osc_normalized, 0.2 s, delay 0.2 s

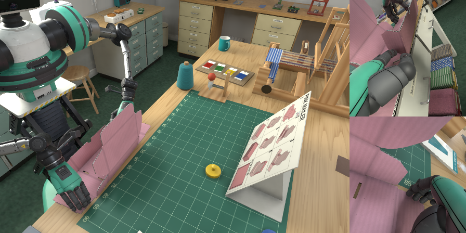R 452 -208 896, 0 0 -100, 99 -15 0, 77, tips 13 2 125, 21 94 125, 4 94 124, -12 95 121, -28 96 106. L 327 150 856, 12 -23 -96, -46 85 -26, 45, tips 53 -88 74, 26 -144 97, 4 -153 102, -18 -145 98, -40 -122 87. Base. Camera 949 -414 1615, -39 66 -64, 85 53 3

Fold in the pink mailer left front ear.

[0.000, 0.000, 0.006, 0.000, 0.000, 0.000, -0.63, 0.000, 0.000, 0.000, 0.000, 0.000, 0.000, 0.000, 0.000, 0.000, 0.000, 0.000, 0.000, 0.000, 0.000, 0.000, -0.026, 0.067, 0.001, 0.000, 0.000, 0.000, 0.05, 0.000, 0.000, 0.000, 0.000, 0.000, 0.000, 0.000, 0.000, 0.000, 0.000, 0.000, 0.000, 0.000, 0.000, 0.000, 0.000, 0.000, 0.000]
